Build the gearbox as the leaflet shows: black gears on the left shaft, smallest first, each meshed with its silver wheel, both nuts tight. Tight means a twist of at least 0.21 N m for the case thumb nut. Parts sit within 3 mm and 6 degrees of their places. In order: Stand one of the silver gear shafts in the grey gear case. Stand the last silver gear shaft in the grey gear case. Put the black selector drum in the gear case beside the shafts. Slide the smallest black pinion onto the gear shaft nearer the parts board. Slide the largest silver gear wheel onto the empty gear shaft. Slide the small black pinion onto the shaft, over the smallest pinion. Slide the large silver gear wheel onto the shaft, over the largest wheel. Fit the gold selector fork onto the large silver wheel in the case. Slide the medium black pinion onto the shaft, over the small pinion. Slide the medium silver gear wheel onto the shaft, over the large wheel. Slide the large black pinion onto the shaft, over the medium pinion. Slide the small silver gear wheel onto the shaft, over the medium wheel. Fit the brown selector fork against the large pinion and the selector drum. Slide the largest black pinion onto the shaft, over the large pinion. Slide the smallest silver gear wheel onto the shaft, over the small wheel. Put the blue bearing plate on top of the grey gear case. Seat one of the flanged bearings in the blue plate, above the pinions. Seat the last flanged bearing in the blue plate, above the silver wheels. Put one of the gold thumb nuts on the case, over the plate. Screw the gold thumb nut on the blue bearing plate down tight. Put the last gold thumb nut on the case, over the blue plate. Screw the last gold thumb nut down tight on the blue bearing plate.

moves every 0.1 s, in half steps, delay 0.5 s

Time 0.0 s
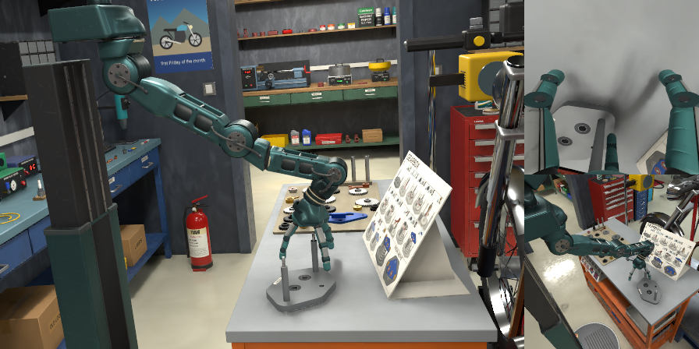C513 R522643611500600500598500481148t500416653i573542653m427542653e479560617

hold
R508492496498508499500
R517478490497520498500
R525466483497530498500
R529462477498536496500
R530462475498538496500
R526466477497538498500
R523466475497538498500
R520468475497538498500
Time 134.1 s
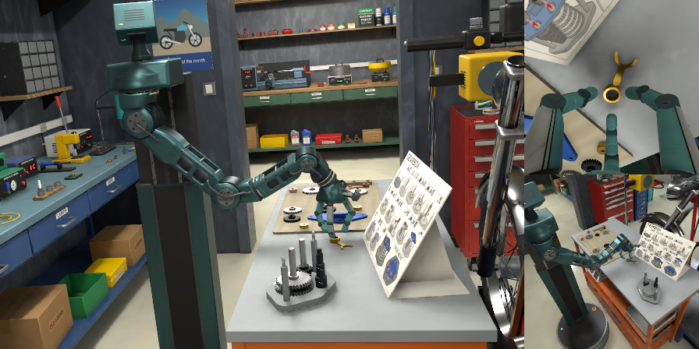C513 R542644658500600499405500470049t500467653i528516653m472516652e465610666

R500498500500422500500
R500498500502432501500
R500498500502448501500
R500498500500472500500
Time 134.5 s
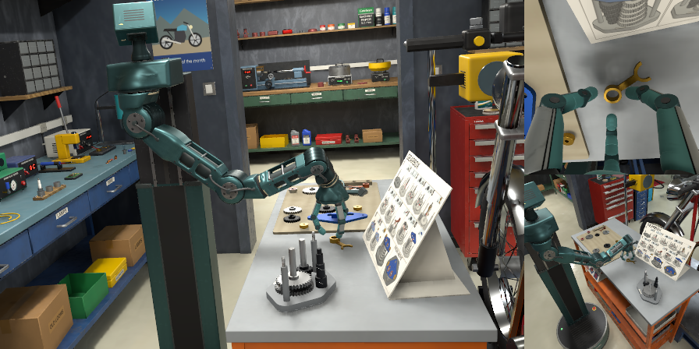C513 R542644658500600499438499421049t500467653i528516653m471516652e470604662

R500500500500490500500
hold
hold
R501510498500500500500
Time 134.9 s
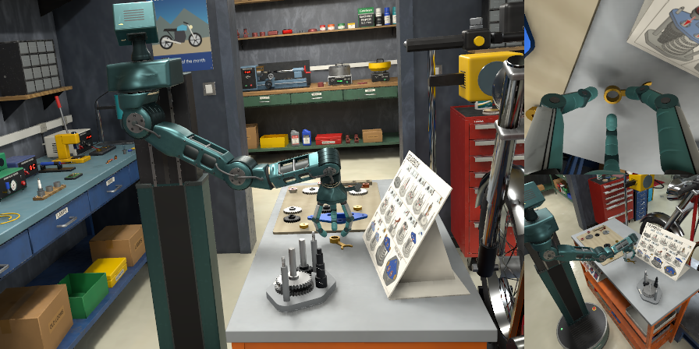C513 R542644658500600500490500400049t500467653i528516653m471516652e477592659

R502520497500498500500
R501524498
R500522500
R500514500
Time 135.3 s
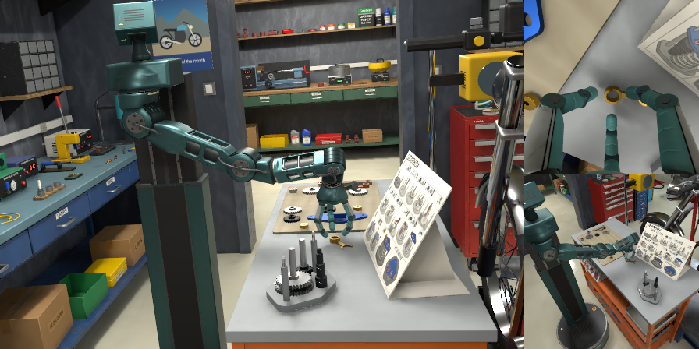C513 R542644658500600500504500400049t500467653i528516653m471516652e479587659

hold
hold
Rt500503500i497498500m502499500
Rt500509500i492495500m507496500
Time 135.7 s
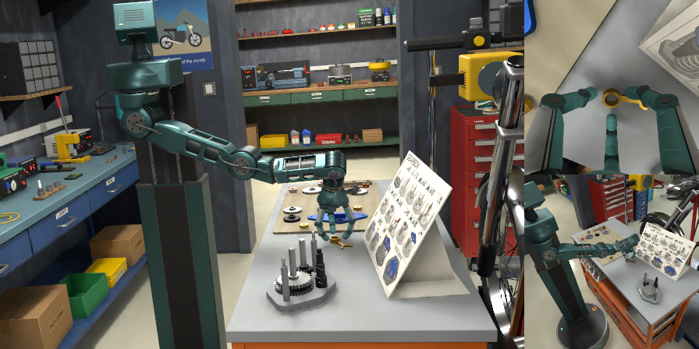C513 R543647658500600500504500400049t500467653i528516653m471516652e480586658

Rt500512500i489494500m510494500
Rt500512500i490494500m510494500
Rt500505500i494497499m504497500
Rt500504498i494497497m505497498
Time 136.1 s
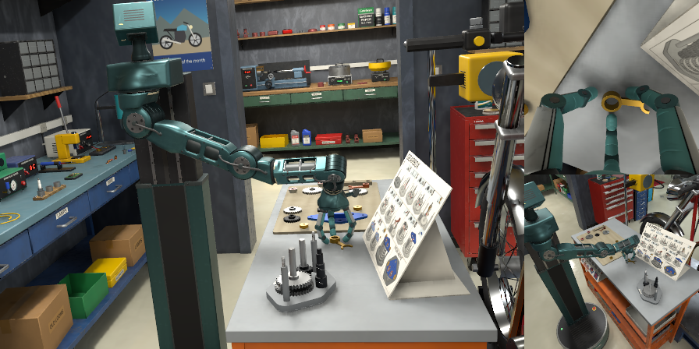C513 R543649658500600500504500400049t500467653i528516653m471516652e480586658

Rt500513493i483490490m516491491
Rt500521489i474485483m526485484
R500496500t500523488i472484481m528484481
R498480499
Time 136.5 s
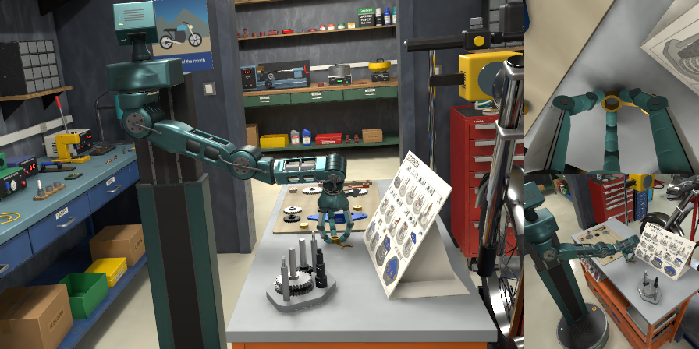C513 R543649658500600500504500400028t500479653i519511654m479512653e480586658

R498464499t500522488
R498460499
R497466500
R497480500
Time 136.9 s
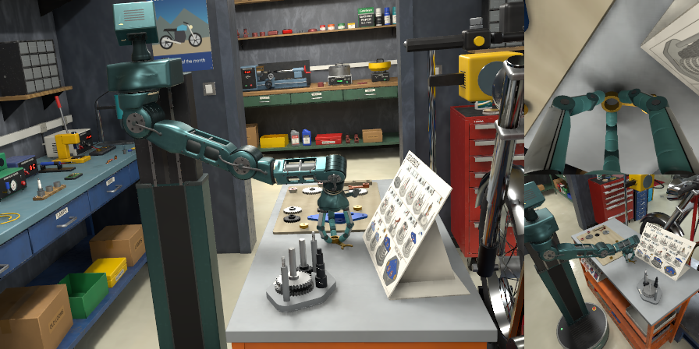C513 R543649658500600500504500400025t500480652i517510652m481511652e480586658

hold
R500498500
hold
hold
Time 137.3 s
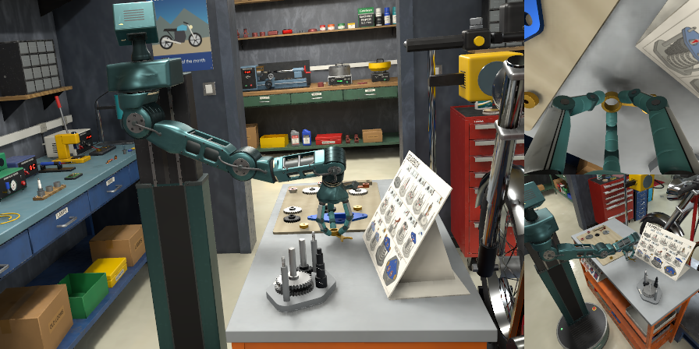C513 R543642658500600500504500400025t500480652i517510652m481511652e479587658

R500500500
R499494492500506500500
R498482476500520500500
R494472464500530500500
R492468457500536500500
R490468456500538500500
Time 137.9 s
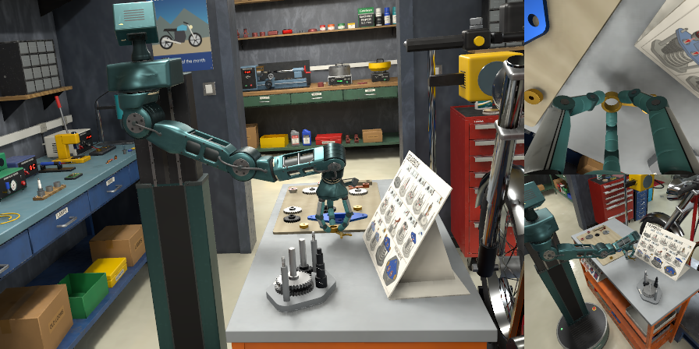C513 R542641658500600500504500400025t500480652i517510652m481511652e479587658

R491470454498538499500
R491468454498538499500
R489468455500538500500
R490468453500538500500
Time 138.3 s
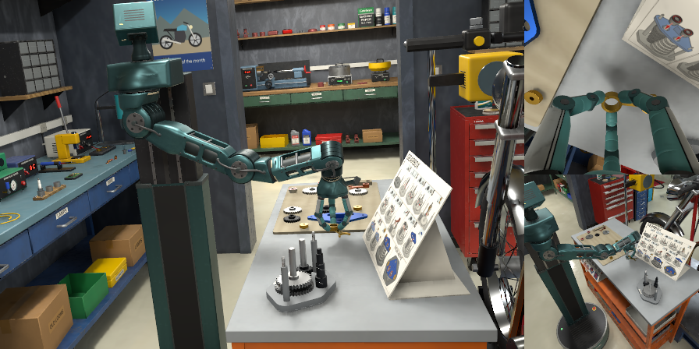C513 R542637653500600500492500400025t500480652i517510652m481511652e478589656

R490470453500538500500
R490468453500538500500
R490468456500536500500
R492468457500536500500
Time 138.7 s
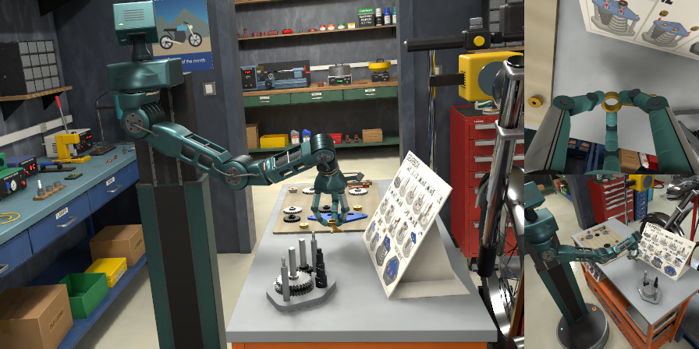C513 R540631643500600500464500407025t500480652i517510652m481511652e474592651

R492470457499538502500
R491470454497538500500
R489472455498538499500
R487474453500538500500
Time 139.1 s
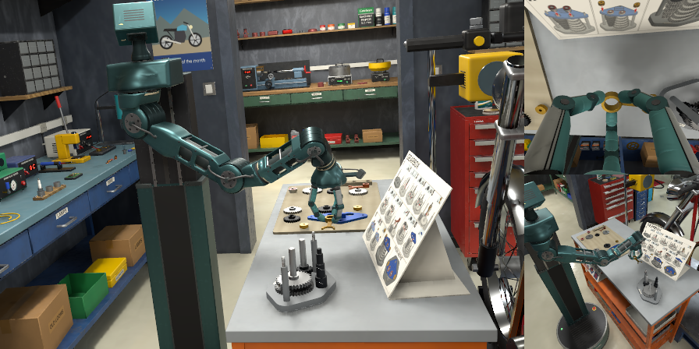C513 R537624633500600500439500421025t500480652i517510652m481511652e472592646

R488476452500538500500
R488480449498538499500
R486486451498536499500
R486490451499536502500
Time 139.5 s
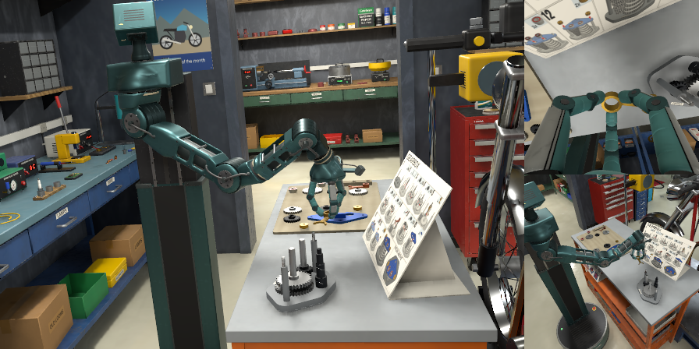C513 R536617624499600500419499441025t500480652i517510652m481511652e471591642

R487494446499538502500
R483496445500538500500
R482498447498538499500
R480498449498538499500
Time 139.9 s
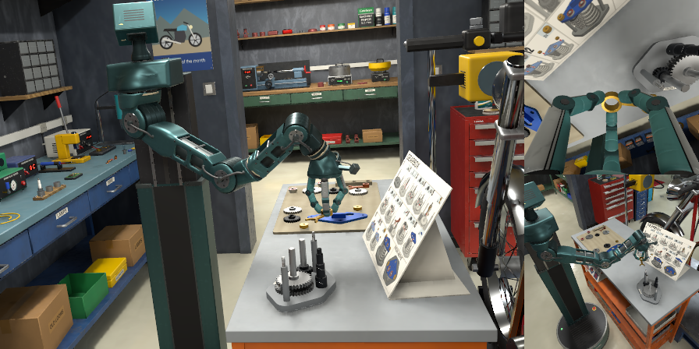C513 R533612613500600500406500467025t500480652i517510652m481511652e469590638

R479502447500538500500m527483482
R477506446500538500500
R478512445499538502500
R480514449499534502500
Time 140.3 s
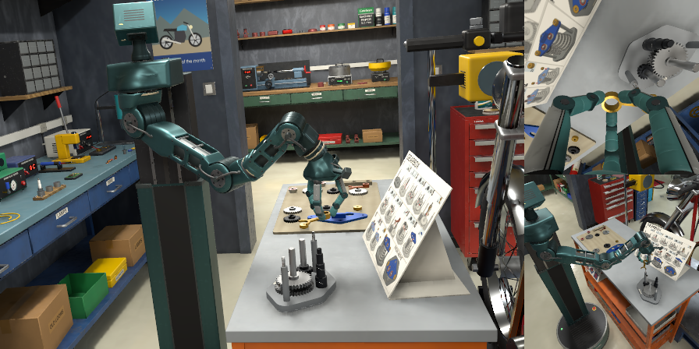C513 R530611602499600500400499494025t500480652i517510652m481511652e467588634

R485514459498526499500
R492510474498518499500i473485483m527483482
R495504489m527483482
Rm527483482
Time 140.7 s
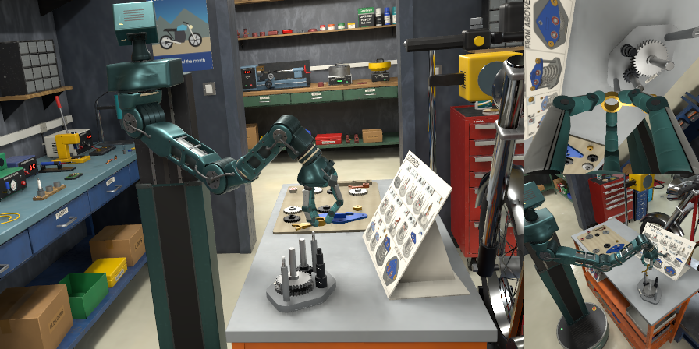C513 R525612590500600501403500523025t500480652i517510652m481511652e464588630

Rm527483482
Rm527483482
R501500488m527483482
R501500468m527483482
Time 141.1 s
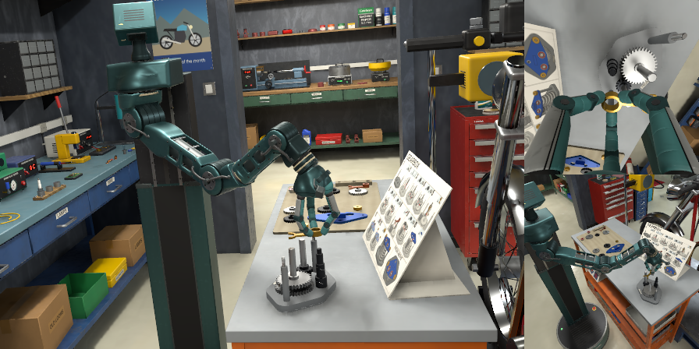C513 R522615582500600500409500542025t500480652i517510652m481511652e462588628

R502502457m527483482
R504508461m527483482
R503514475m527483482
R501518488m527483482
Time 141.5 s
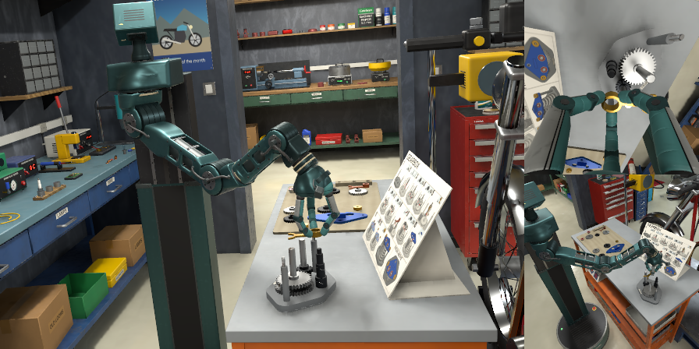C513 R522615581500600500410500543025t500480652i517510652m481511652e462588628

R500520497m527483482
R499522502m527483481
R499528502m527483481
R500540500m527483481
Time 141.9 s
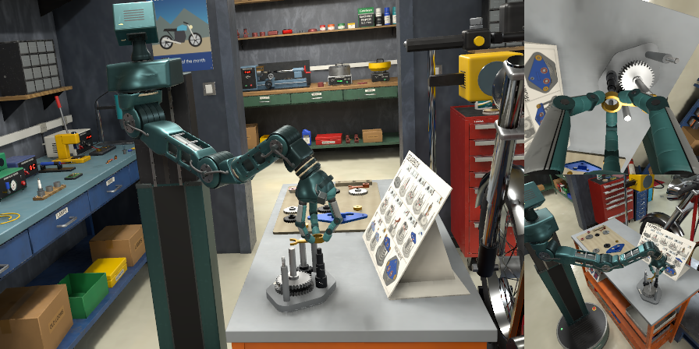C513 R523616573499600500410499543025t500480652i517510652m481511652e462582624

R500542500m527483482
R502532501m527483482
R503522500i473485483m527483482
R500518500i473485483m527482482
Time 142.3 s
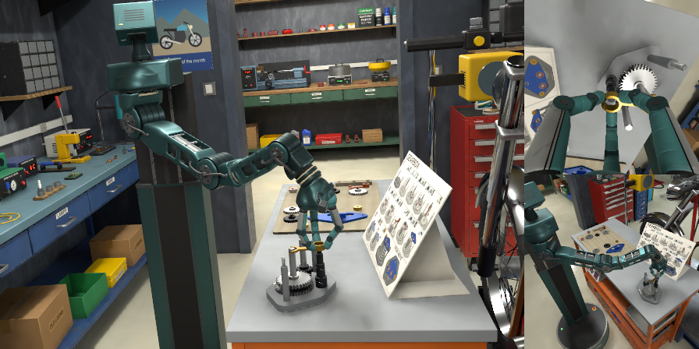C513 R523621572500600500410500543025t500480652i517510652m481511652e462582624

R498514499i473485483m527482482
Ri473485483m527482482
R500500500i473485483m527482482
Ri473485483m527482482
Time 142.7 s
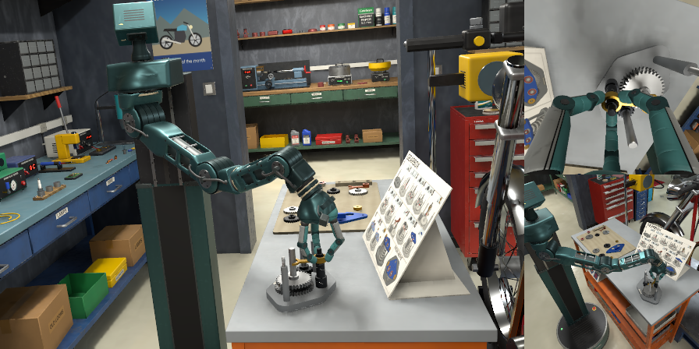C513 R523629572500600500410500543025t500480652i517510652m481511652e461585625

Ri473485483m527482482
R500506500i473485483m527482481
R500520500i473485483m527482481
R500526500500496500500i473485483m527482482
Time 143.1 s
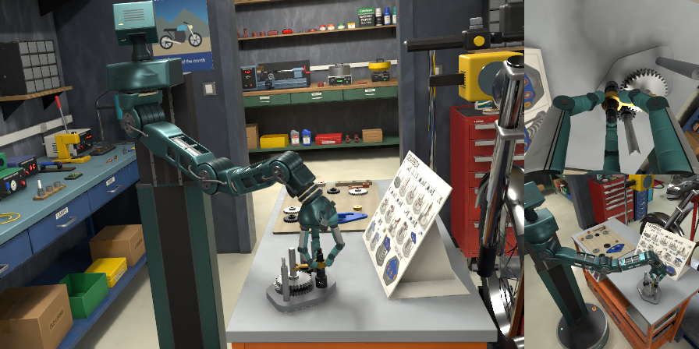C513 R523631572500600500410500543025t500480652i517510652m481511652e461586625

R500520500500492500500i473485483m527482482
R500508500500498500500i473485483m527482481
R498504499500512500500i473485483m527482481
R500504500500512500500i473485483m527482481
R500504500500500500500i473485483m527482481
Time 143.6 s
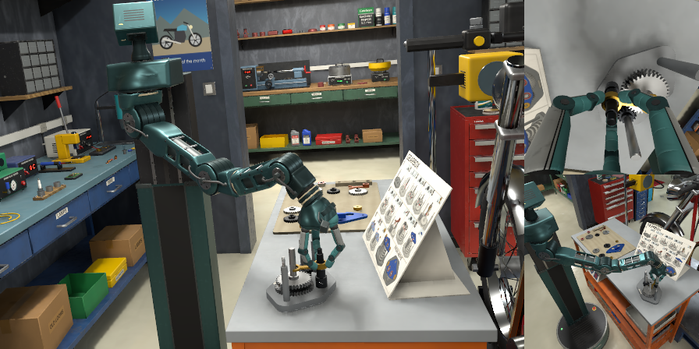C513 R523633572500600500410500543025t500480652i517510652m481511652e460587625

R501506498500494500500i473485483m527482481
R500508497i473485483m527482481
R500508500i473485483m527482481
R500504500i473485483m527482481
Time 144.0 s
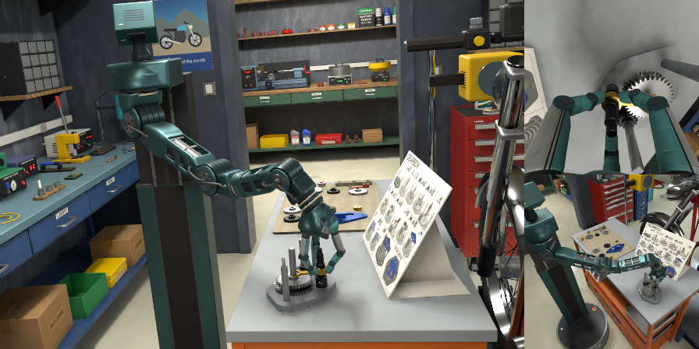C513 R523636572500600500410500544025t500480652i517510652m481511652e460587625

Ri473485483m527482481
Ri473485483m527482481
Ri473485483m527482481
Rt500512495i486492493m515490492
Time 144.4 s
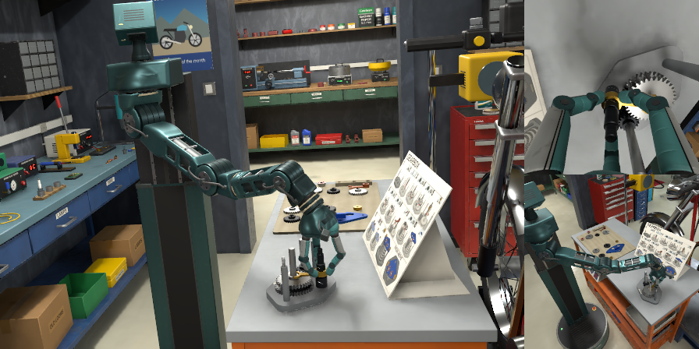C513 R523637572500600500410499543025t500480652i517510652m481511652e460587625

R500498500t500501500i499500500m501500500
Rt500499500i501500500m499500500
R500498500t500499500i501501500m499500500
R500486500t500498499i501501499m499501499
R502462501t500498499i502501499m499501499
R500438500t500498499
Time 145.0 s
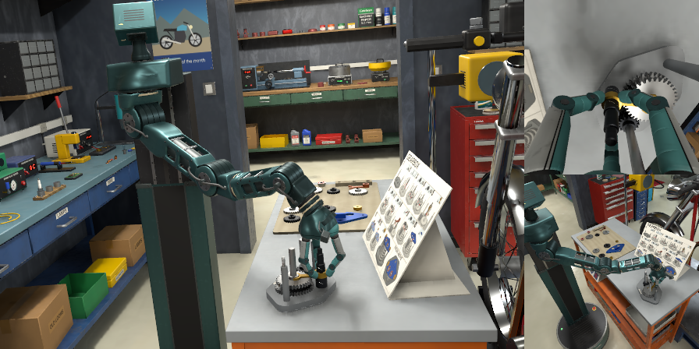C513 R523638572500600500410500543025t500480652i518510652m481511652e460587625

R499420502t500498500i502501500m499500500
R497420500500496500500t500498501i502501501m500500501
R499432502500492500500m500500501
R499448502502486501500
